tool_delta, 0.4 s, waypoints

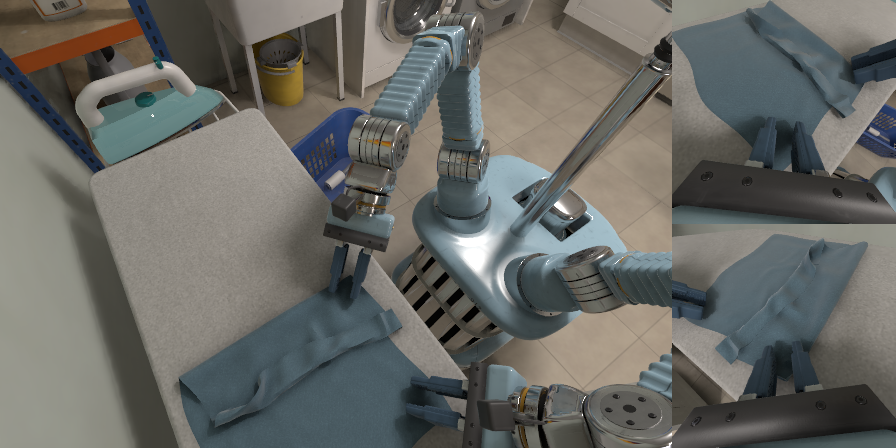R 5 524 201, -23 65 -73, -95 0 30, 24. L 104 525 44, -73 65 22, 29 1 96, 24. Camera 1424, -2 86 51, 100 2 0

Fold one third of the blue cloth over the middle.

R484490485500499500499 L492522494499499500501
